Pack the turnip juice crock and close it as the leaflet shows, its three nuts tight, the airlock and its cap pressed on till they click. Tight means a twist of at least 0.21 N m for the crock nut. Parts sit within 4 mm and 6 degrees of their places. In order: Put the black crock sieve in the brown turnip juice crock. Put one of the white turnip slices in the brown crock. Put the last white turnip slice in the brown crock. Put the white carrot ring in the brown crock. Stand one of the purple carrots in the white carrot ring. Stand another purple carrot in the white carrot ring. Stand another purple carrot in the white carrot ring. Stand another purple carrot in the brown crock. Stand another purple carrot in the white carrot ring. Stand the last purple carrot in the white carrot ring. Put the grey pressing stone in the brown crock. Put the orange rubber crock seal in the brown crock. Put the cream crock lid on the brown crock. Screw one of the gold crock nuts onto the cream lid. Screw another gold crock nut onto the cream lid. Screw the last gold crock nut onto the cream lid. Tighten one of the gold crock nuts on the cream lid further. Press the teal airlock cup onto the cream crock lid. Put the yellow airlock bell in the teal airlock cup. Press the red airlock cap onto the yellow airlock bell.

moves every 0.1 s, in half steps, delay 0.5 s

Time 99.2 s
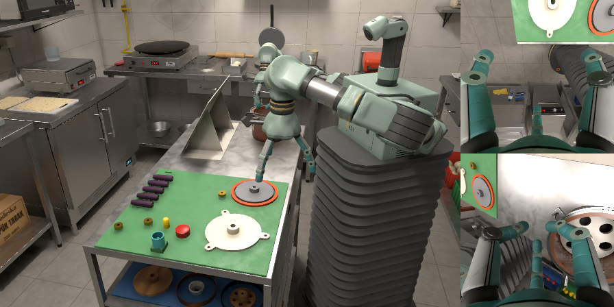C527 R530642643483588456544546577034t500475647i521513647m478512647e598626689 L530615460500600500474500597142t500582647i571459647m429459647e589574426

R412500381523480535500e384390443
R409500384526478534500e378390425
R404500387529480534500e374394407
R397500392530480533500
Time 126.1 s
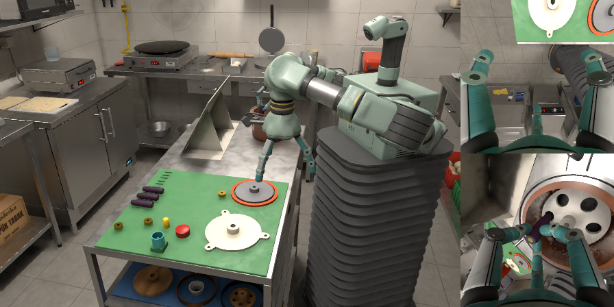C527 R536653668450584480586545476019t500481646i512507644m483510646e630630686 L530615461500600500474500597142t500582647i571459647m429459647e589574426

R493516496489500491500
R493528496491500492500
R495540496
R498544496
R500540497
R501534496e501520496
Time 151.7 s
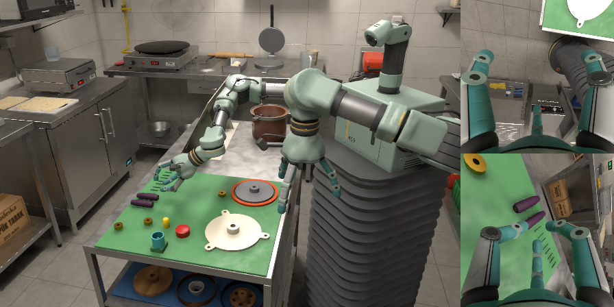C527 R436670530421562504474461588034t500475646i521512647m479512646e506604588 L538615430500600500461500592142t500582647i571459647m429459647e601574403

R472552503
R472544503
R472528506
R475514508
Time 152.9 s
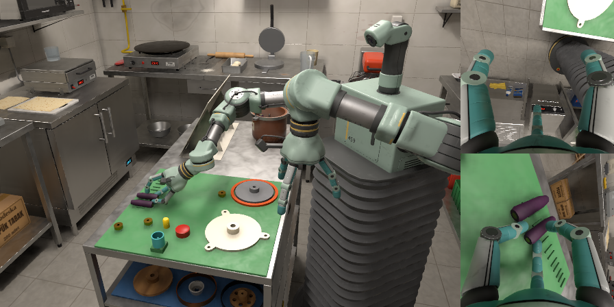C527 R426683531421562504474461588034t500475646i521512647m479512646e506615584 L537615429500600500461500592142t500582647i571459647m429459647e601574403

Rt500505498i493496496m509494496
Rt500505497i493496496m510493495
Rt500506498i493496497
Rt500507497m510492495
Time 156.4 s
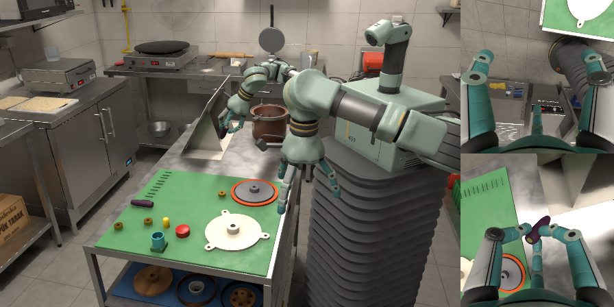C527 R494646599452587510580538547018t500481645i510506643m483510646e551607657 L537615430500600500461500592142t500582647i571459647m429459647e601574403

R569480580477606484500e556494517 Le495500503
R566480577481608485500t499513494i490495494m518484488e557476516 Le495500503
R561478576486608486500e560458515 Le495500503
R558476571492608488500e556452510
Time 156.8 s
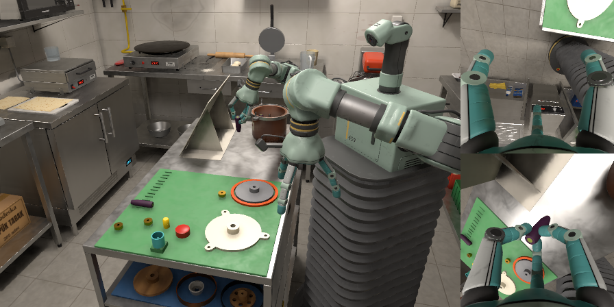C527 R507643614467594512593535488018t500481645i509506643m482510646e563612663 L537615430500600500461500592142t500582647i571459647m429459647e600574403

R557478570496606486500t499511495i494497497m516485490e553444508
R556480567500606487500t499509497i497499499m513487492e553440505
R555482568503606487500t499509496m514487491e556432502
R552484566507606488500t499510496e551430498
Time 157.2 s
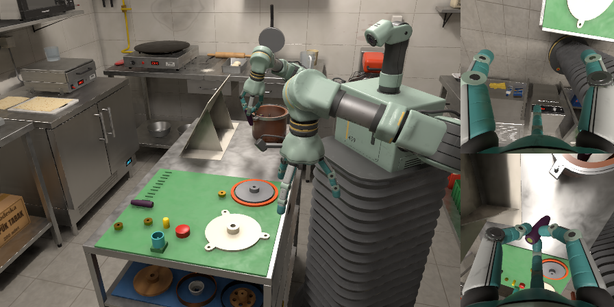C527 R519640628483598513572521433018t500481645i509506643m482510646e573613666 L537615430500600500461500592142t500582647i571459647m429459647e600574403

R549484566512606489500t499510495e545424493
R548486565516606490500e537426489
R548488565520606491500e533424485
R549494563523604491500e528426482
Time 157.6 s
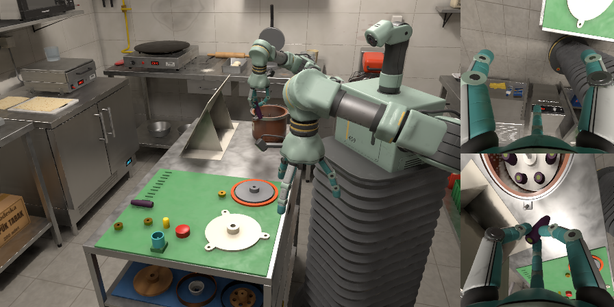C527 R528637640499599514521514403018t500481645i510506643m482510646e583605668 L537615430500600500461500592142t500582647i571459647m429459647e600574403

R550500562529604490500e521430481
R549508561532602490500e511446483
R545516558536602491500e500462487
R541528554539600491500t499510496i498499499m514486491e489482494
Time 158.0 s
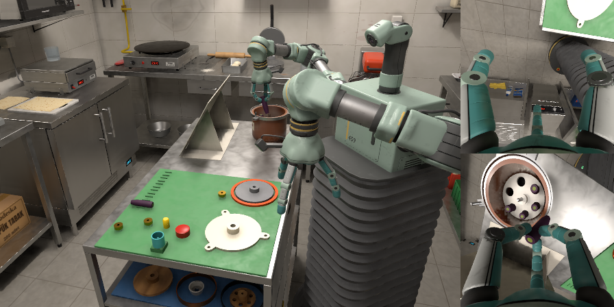C527 R536635651515598515464520409018t500481645i510506643m482510646e592594667 L537615430500600500461500592142t500582647i571459647m429459647e600574403

R536540548542596490500e481494498
R529556537538580492500
R521568525531560494500
R513568513518536497500t499510496
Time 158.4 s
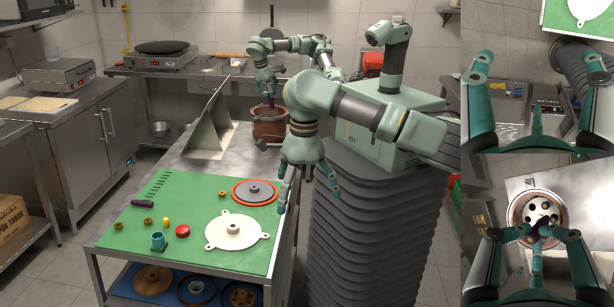C527 R544635662530594516422534448018t500480645i510506643m482510646e596582665 L537615430500600500461500592142t500582647i571459647m429459647e600574403

R508556506t499510496
R504534501t499510496
Rt499510496
Rt499511495
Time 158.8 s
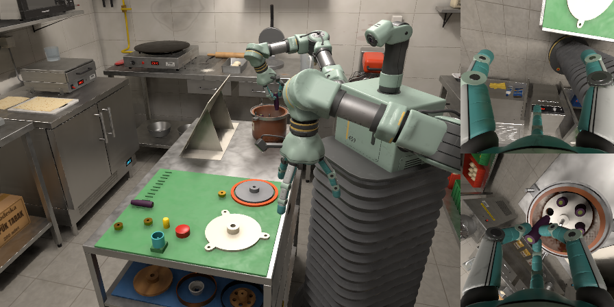C527 R550642670544588516410544504018t500480646i510506644m483510646e595580664 L537615430500600500461500592142t500582647i571459647m429459647e600574403

Rt499511495i498500499
hold
hold
R504512495502498501500
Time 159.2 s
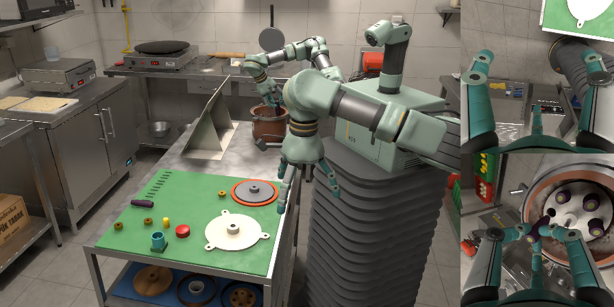C527 R552652672548586516413544522018t500480646i510506644m483510646e593586666 L537615430500600500461500592142t500582647i571459647m429459647e600574403

R505526491506498502500
R505544488
R506550489
R505552494
R505546497
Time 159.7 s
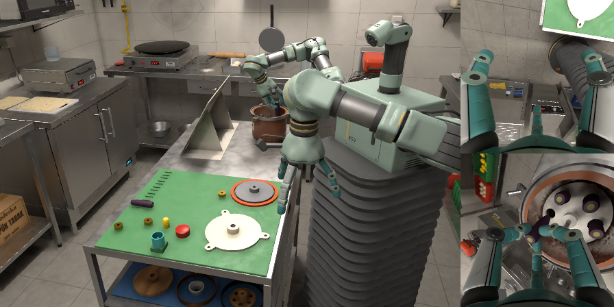C527 R552652672548586516413544522018t500480646i510506643m483510646e593587666 L537615429500600500461500592142t500582647i571459647m429459647e600574403

R507536498
R508526499
R507516498
hold
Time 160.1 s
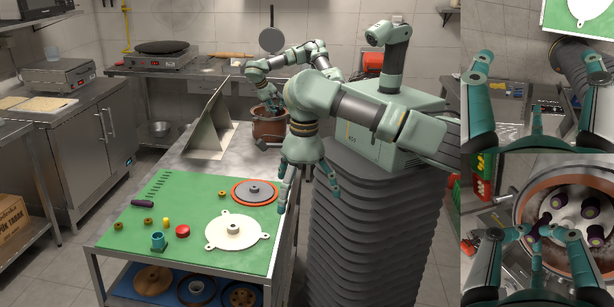C527 R552659671547586519412543522018t500480646i510506643m483510646e593590667 L537615430500600500461500592142t500582647i571459647m429459647e600574403

hold
hold
hold
Rt500505498i499500500m507492496
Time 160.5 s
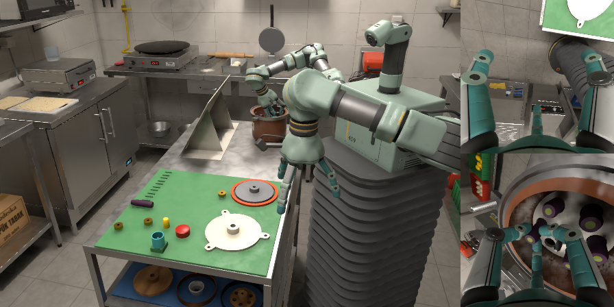C527 R553666671547586519412543522018t500480645i510506643m483510646e592594667 L537615430500600500461500592142t500582647i571459647m429459647e600574403

R503496500t500499500i499500500m501500500
Rt500498500i501501500m499501500
Rt500498500i502501500m498501500
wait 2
Ri504502501
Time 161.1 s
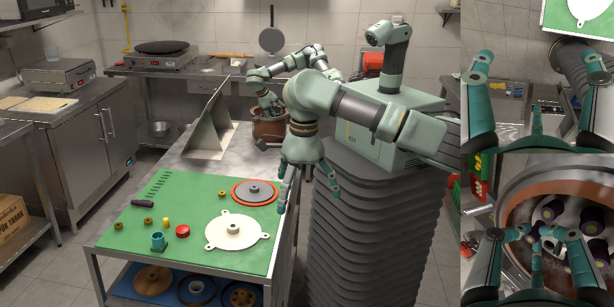C527 R553667670547586519412543522019t500480646i510506644m483510646e592595668 L537615430500600500461500592142t500582647i571459647m429459647e600574403

R503494500i506503502m499500500
R501480498t500499501i506504502
R501454498i505503502m499501500
R495422493493486502500t500498500i505503501m498501500
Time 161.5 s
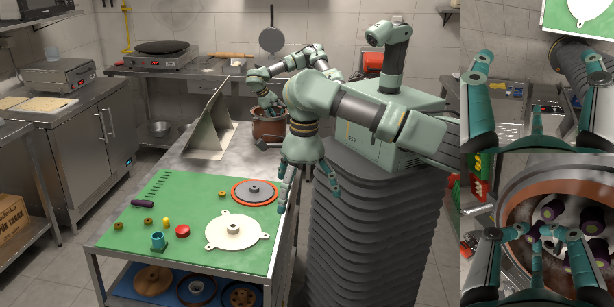C527 R553667671547586519412543522023t500477646i512507644m481511647e592594668 L537615430500600500461500592142t500582647i571459647m429459647e600574403

R490394484482462503500t500498500e513446487
R477394458472436506500m499501500e513448487
R467420424466416506500e499468492
R458456393464406506500
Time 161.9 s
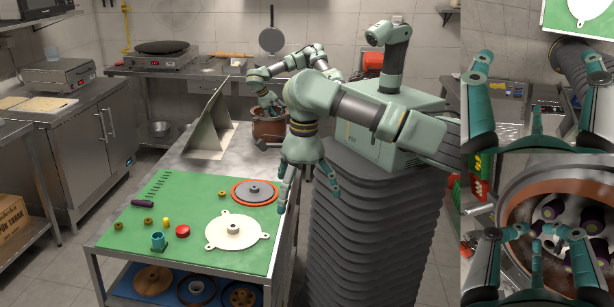C527 R553666671547586519412543522028t500477646i517510645m480511647e593594667 L537615430500600500461500592142t500582647i571459647m429459647e600574403

R455486375466402506500 L503498500
R455502369469400506500
R456512368473398504500
R456514368476398504500
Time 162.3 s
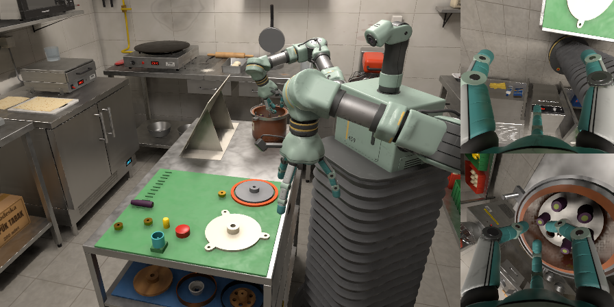C527 R551652668542589519409542504034t500475646i521512646m478512647e595587666 L537615430500600500461500592142t500582647i571459647m429459647e600574403

R454514367481396505500e404546497
R451514367483396504500e387560490
R447514369488396505500
R444514373492398504500
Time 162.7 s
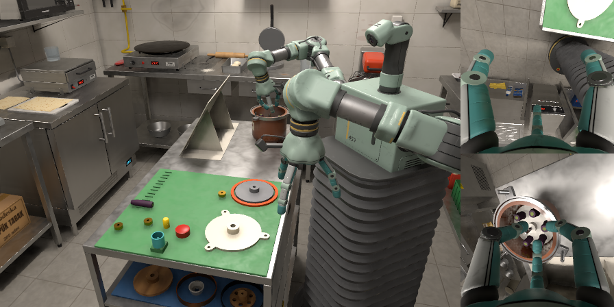C527 R543648650528594521422535449035t500475646i522513646m478513647e591586666 L537615429500600500461500592142t500582647i571459647m429459647e600574403

R444514379496400505500
R445514385499404504500e348626432 Le497504500
R446512386502408504500e359598420
R442508388505408504500e374548414
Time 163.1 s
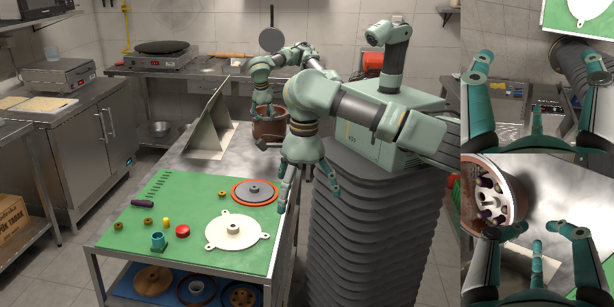C527 R535650628513597522464526410035t500475646i522513646m478513647e577593665 L537615430500600500461500592142t500582647i571459647m429459647e600574403

R435506384512402505500e379510408
R431508386515400504500e394482408
R425510387519396505500e404468408
R422512387522396505500e413458408
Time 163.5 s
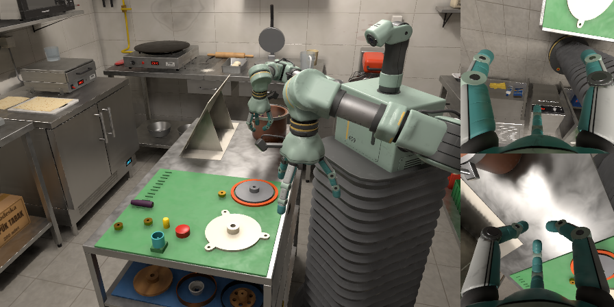C527 R525653608498597523519523404035t500475646i522513646m478513647e553610658 L537615430500600500461500592142t500582647i571459647m429459647e600574403

R420514390526398506500e424446407 Le497500500
R416514395529400506500e434438404
R413516398533402504500e441440405
R409516402537402505500
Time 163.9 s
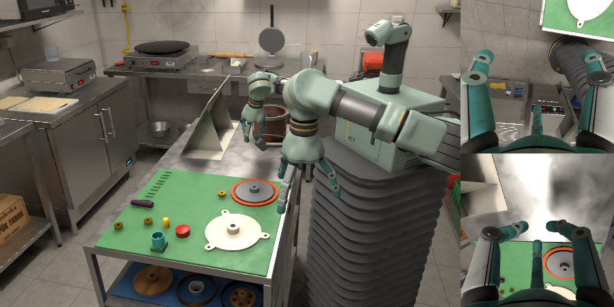C527 R514655590484596522565527429035t500475646i522513646m478513647e534616644 L537615430500600500461500592142t500582647i571459647m429459647e600574403

R404514406540404505500
R399512409545404506500e461462403
R393510412547406505500e467464405
R391510416552408506500
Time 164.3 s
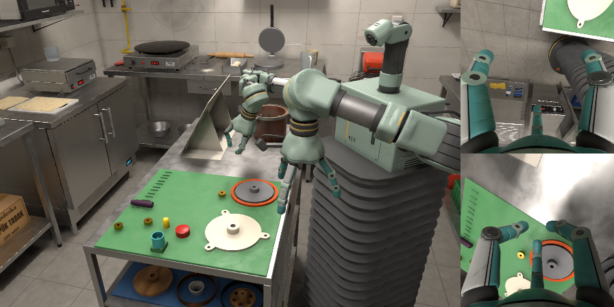C527 R501658571468592522591536480035t500475646i522513646m478513647e521607628 L537615429500600500461500592142t500582647i571459647m429459647e601574403

R391512418555410506500
R390516420558412509500
R387518420560414508500
R386522422563418508500
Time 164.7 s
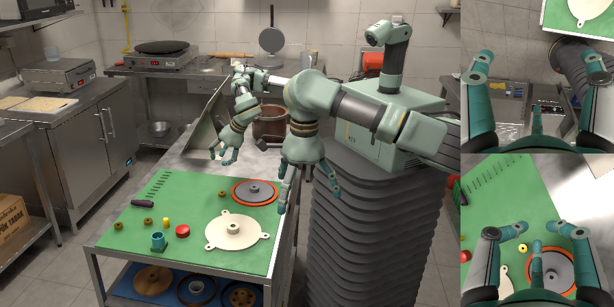C527 R485660555454586521585535539035t500475646i522513646m478513647e513600612 L537615429500600500461500592142t500582647i571459647m429459647e601574403

R387526423566420508500
R389530424569424507500
R395536429563434508500
R406542435553448508500
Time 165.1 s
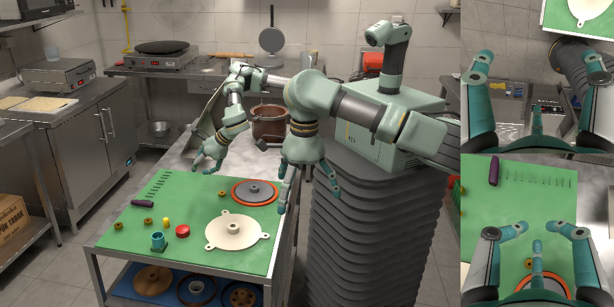C527 R466662540441578519551518584035t500475646i522513646m478513647e509595596 L538615429500600500461500592142t500582647i571459647m429459647e601574403

R436546455533468504500
R467546478516482503500
R491536495
R500520503
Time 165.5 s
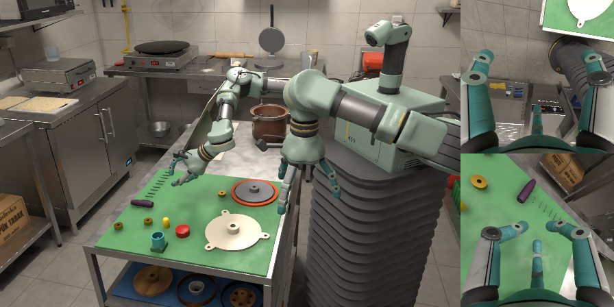C527 R447665527429568517508484598035t500475646i522513646m478513647e507596580 L538615429500600500461500592142t500582647i571459647m429459647e601574403

hold
hold
hold
hold
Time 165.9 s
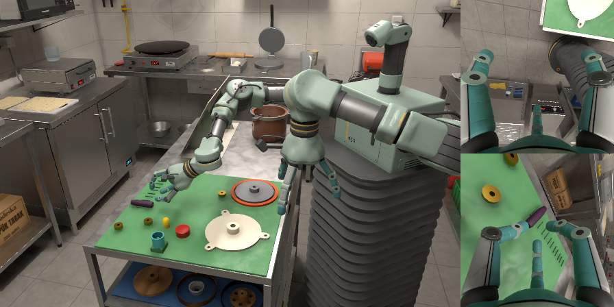C527 R434672518423562516487461591035t500475646i522513646m478513647e506603566 L537615429500600500461500592142t500582647i571459647m429459647e601574403

hold
R502498504
R502498507
hold
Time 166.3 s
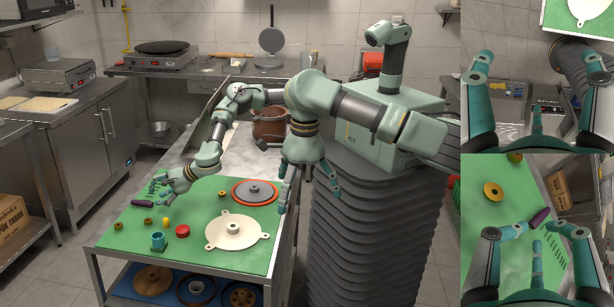C527 R434675518422561515486460591035t500475646i522513646m478513647e506605566 L538615429500600500461500592142t500582647i571459647m429459647e601574403

hold
hold
hold
R492510504500504500500
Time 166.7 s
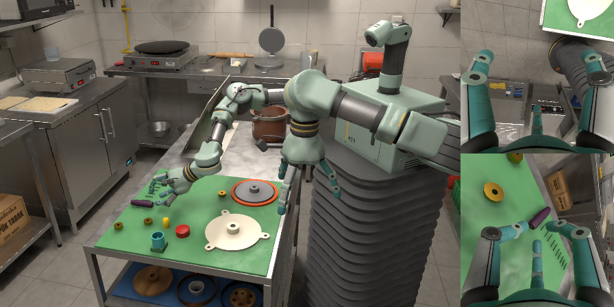C527 R434675518422561515486461591035t500475646i522513646m478513647e506606566 L538615429500600500461500592142t500582647i571459647m429459647e601574403

R482524506500508500500
R472536508500512500500
R470540511500512500500
R471530510500510500500
R474520510
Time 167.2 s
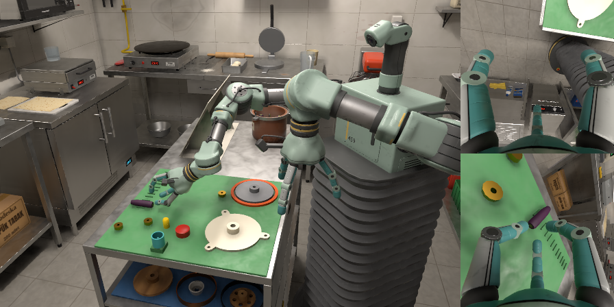C527 R434675518422561515486461591035t500475646i522513646m478513647e506606567 L538615429500600500461500592142t500582647i571459647m429459647e601574403

R480510509
R481502510
R489500507
hold
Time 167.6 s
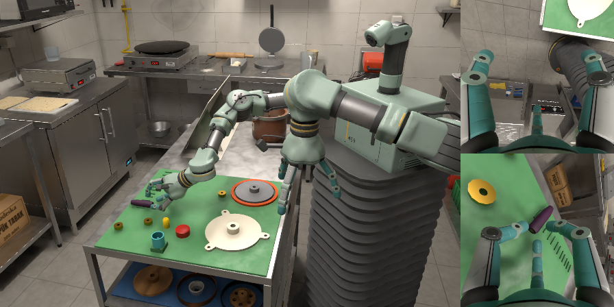C527 R429681519424562519491460591035t500475646i522513646m478513647e507611563 L538615429500600500461500592142t500582647i571459647m429459647e601574403

hold
Rt500504500i497498500m504498500
Rt500505500i496498500m504497500
R502498501t500505500m504497500
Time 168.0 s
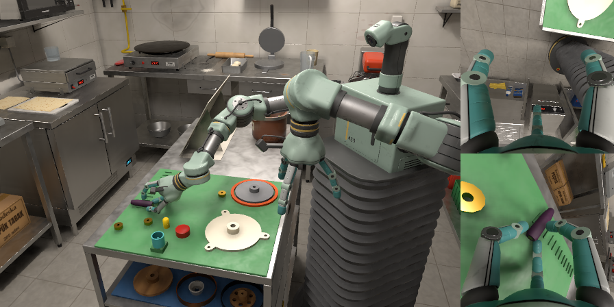C527 R425683521424562521493460592035t500475646i522513646m478513647e507615560 L538615429500600500461500592142t500582647i571459647m429459647e601574403

Rt500505500i496498500m505497500
Rt500501500i498499500m501499500
Rt500506497i493496497m508494496
Rt500511494i487492492m516490490
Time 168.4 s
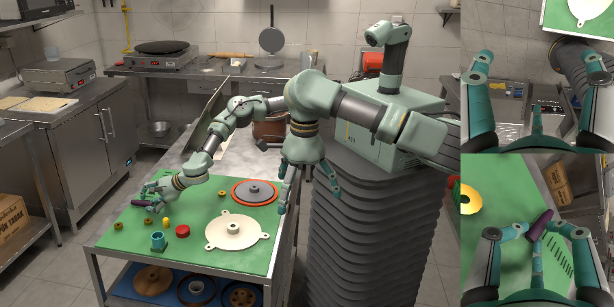C527 R424683521424562521493461592031t500477646i521512646m480512647e507616560 L538615429500600500461500592142t500582647i571459647m429459647e601574403

Rt500515492i484491490m519487488
Rm518486489
Rt500512494i491495495m514487491
Rt500510496i494497498m511489494
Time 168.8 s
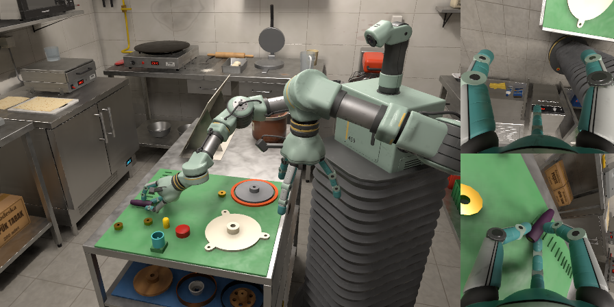C527 R424683521424562521493460592025t500480647i517510646m482512648e507616560 L538615429500600500461500592142t500582647i571459647m429459647e601574403

R503484503
R504456501m511488494
R505418504494504501500m511488493
R508384506486512501500
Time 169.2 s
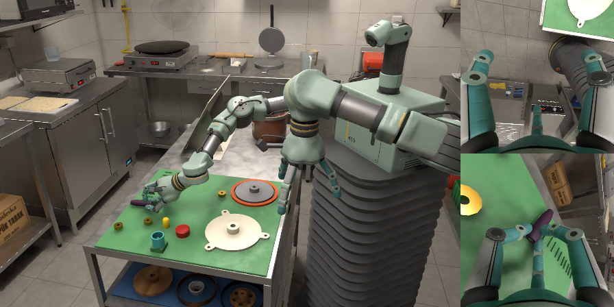C527 R424683521424561521493460592018t500481646i511506643m485511646e507616560 L538615429500600500461500592142t500582647i571459647m429459647e601574403

R516362516476518501500i496498498m510487493
R524350525472522500500
R535352536467524499500
R545356552464528499500t500512495i494498497m512486492
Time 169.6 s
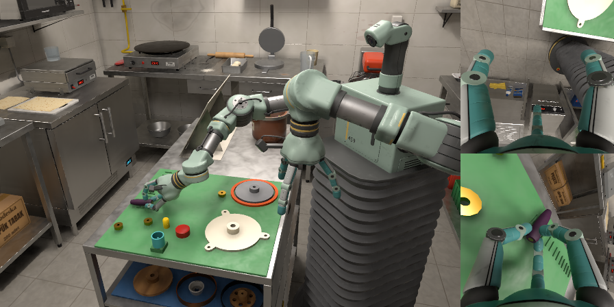C527 R424680520424562521493460592018t500481646i511506643m484511646e507615560 L537615429500600500461500592142t500582647i571459647m429459647e601575403

R560368565460530501500t500513493i493497495m513484490
R574380577459532500500t500515493i491496495m515483489
R588396582456532500500i493496496
R597412590454534499500t500515492i493496496
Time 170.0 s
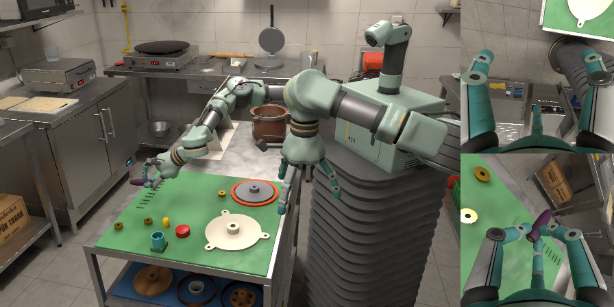C527 R426658523426564520502472596018t500481646i510506643m484511646e507601567 L538615429500600500461500592142t500582647i571459647m429459647e601574403

R605430596451534496500t500516492m516483488
R612448600450536495500
R614464604447538495500
R614478607447540495500m515482488
